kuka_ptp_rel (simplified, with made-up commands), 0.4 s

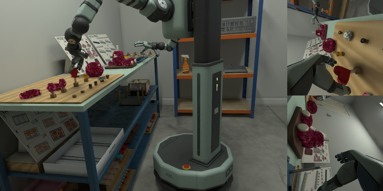R joints 76 39 40 55 -70 -19 -108, 631 -193 899, 81 46 -38, -10 73 67, 81, tips 13 -11 103, 18 89 104, 3 89 105, -11 90 102. L joints 153 60 -71 86 -66 -27 -116, 307 590 878, 42 26 -87, -52 85 0, 70, tips 13 2 105, 20 -80 106, 5 -82 105, -8 -34 56. Torso joints 708. Base. Camera -676 1108 1026, 67 -68 -28, -72 -69 -7

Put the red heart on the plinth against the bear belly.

L: PTP_REL {A1 -0.49, A2 0.72, A3 1.07, A4 -0.75, A5 0.66, A6 -0.05, A7 -0.04}
L: GRIP(69.9)
L: SET_thumb({thumb_x 0.1, thumb_y -2.0, thumb_z 0.2})
L: SET_index({index_x 0.1, index_y 0.1, index_z 0.1})
L: SET_middle({middle_x 0.0, middle_y 1.1, middle_z -0.3})
L: SET_ring({ring_x 0.0, ring_y 1.2, ring_z -0.1})
